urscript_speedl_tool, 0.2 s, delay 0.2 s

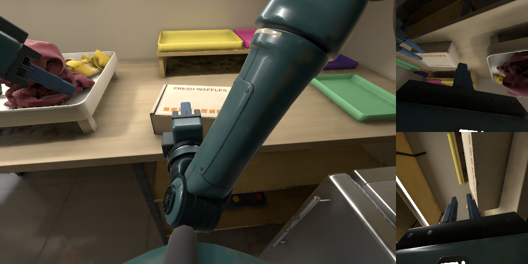R -26 226 313, -10 3 99, 1 100 -3, 22. L -233 147 279, 29 79 54, -88 0 47, 0. Base. Head -4 42. Camera 341, 0 67 74, 100 0 0

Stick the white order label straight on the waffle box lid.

speedl(in_tool([0.004, 0.000, -0.001, 0.00, 0.00, 0.00]), a=5) # right
rq_move(198) # right
speedl(in_tool([0.000, 0.000, 0.000, 0.00, 0.00, 0.00]), a=5) # left
rq_move(255) # left
set_base([0.000, 0.000, 0.00])
set_head([0.00, 0.00])
